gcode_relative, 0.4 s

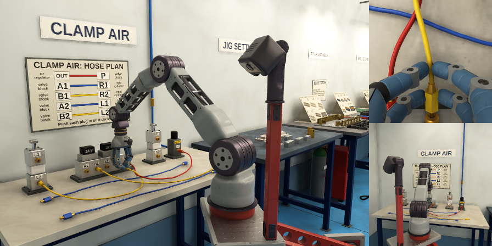R 727 -427 52, -4 6 -100, 77 64 1, 1, tips 18 -8 148, 18 9 147, -18 15 146, -18 -12 146. Base. Camera 524 998 474, -7 -99 -15, -100 7 -1

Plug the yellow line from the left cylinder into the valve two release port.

G91 G1 X5.8 Y-8.5 Z-0.4 A0.0 B0.0 C0.0 S0.0
M100 (base) -0.1 0.0 0.0
